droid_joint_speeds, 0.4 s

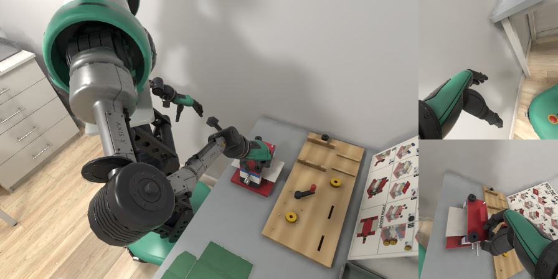R joints 3 77 -48 128 14 -41 61, 325 -238 906, 0 0 -100, 97 25 0, 28, tips 15 26 125, 24 67 125, 7 70 126, -10 40 66, -21 40 59. L joints -49 11 0 110 1 -23 10, 185 247 744, 0 0 -100, -100 0 0, 96, tips 15 12 123, 21 -106 124, 4 -106 125, -13 -107 122, -28 -104 102. Torso joints 412. Base. Camera 126 -722 1579, 10 69 -72, 97 -24 -9

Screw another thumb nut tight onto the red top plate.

[0.13, -0.06, 0.02, -0.17, 0.26, 0.06, -0.25, 0.73, 0.000, 0.000, 0.000, 0.000, 0.000, 0.000, 0.000, 0.000, 0.000, 0.000, 0.000, 0.000, 0.000, 0.000, 0.000, 0.00, 0.02, 0.00, -0.01, 0.02, 0.01, 0.00, 0.00, 0.000, 0.000, 0.000, 0.000, 0.000, 0.000, 0.000, 0.000, 0.000, 0.000, 0.000, 0.000, 0.000, 0.000, 0.000, 0.000, 0.000, 0.001, 0.002]
